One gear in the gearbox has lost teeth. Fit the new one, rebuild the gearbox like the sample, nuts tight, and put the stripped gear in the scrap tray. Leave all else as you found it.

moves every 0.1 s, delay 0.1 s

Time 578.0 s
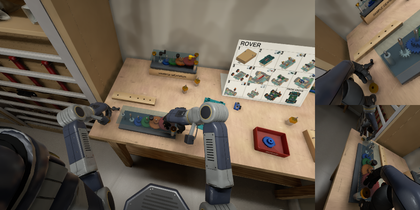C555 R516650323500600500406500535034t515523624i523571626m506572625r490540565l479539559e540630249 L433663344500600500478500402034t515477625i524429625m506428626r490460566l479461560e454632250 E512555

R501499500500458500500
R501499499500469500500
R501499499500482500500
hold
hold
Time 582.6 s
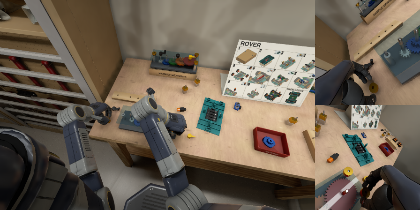C555 R516650324501600501599499514021t514528624i524564625m506565625r490543556l478542551e519622251 L433663344500600500478500402034t515477625i524429625m506428626r490460566l479461560e454632250 E512555

Rt500495500i500507500m500506500r500499502l500499501
Rt501496500i500505500m500506500r500498506l501497503
Rm500504500r500499505l501498506
Rl500500504
R501500499500499500500r500500502l500500502
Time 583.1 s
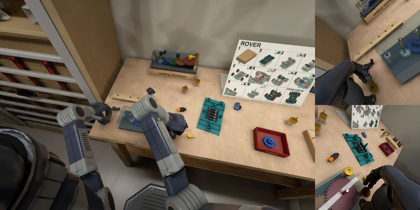C555 R516650324500600500599500514033t515523624i524571625m506572625r490541561l479540555e519622251 L433663344500600500478500402034t515477625i524429625m506428626r490460566l479461560e454632250 E512555

R501500499500491500500r500500502l500500502
R501500499500480500500r500500502
R501500499500467500500r500500502
R501500499500456500500r500500502l500500501
R501499499500451500500
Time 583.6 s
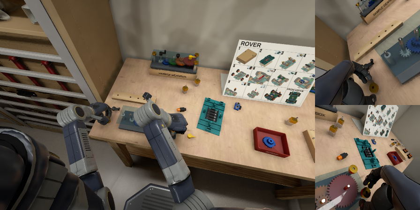C555 R517650324501600500586500551033t515523624i524571625m506572625r490541564l478540558e530628244 L433663344500600500478500402034t515477625i524429625m506428626r490460566l479461560e454632250 E512555

R501499499500449501500r500499501
R501499498500449501500r500499501l501499501
R501500498501450500500
R501500499501450500500
R501499499500451501500
